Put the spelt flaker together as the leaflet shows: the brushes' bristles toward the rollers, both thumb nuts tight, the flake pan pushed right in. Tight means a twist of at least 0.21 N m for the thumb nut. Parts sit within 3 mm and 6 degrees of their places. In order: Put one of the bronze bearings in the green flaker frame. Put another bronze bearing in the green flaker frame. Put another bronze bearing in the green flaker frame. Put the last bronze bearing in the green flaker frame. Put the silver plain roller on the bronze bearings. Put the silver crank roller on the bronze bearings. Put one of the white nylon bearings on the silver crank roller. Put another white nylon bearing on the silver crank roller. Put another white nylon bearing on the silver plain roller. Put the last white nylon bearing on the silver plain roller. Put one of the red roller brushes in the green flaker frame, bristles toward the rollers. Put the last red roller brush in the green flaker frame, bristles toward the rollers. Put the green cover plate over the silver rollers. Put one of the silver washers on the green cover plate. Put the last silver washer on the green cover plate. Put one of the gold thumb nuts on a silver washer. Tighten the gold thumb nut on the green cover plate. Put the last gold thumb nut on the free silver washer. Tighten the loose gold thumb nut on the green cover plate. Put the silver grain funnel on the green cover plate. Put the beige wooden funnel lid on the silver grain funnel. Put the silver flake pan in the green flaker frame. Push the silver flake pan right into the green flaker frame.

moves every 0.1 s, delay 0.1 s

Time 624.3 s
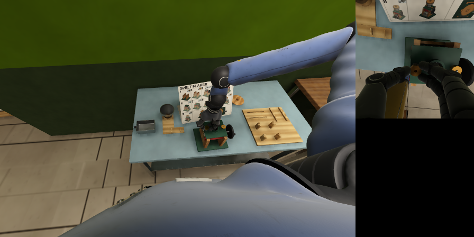C557 R544675351500600500599500513017t500479676i515519678m485518678e642548357

R499500499
hold
R499500498
R499500498
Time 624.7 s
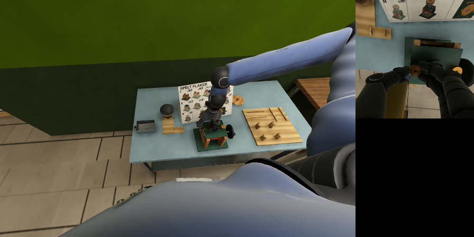C557 R544675351500600500599500513017t500479676i515519678m485518678e642549357

R499500499
R499500499
hold
R499500498
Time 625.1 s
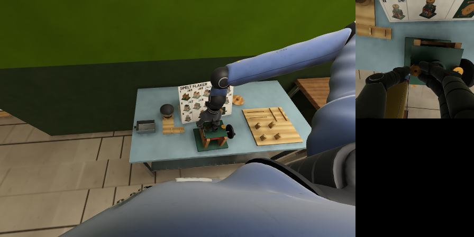C557 R544676351500600500599500513017t500479676i515519678m485518678e642549357

hold
R499500499
R499500499
R499500499
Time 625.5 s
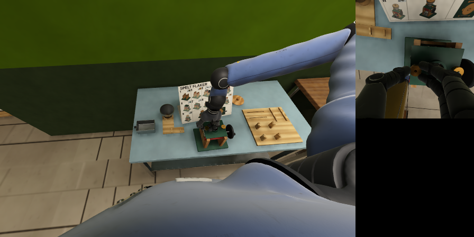C557 R544676351500600500599500513017t500479676i515519678m485518678e642550357

R499500499
R499500498500500501500
R499500498
R499500499
